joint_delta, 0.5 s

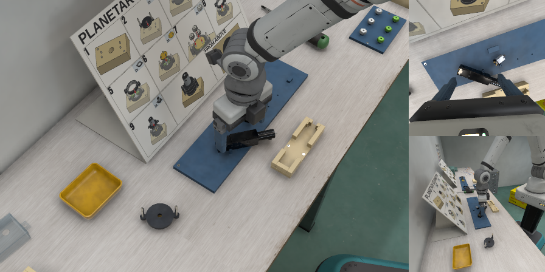R joints 15 34 112 -5 36 28, 530 -133 55, -4 -4 -100, -63 -77 6, 96. Torso joints 480. Base. Camera 529 542 955, 6 -58 -81, -99 -15 3

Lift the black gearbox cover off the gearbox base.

R507492515510481280438 B500500500
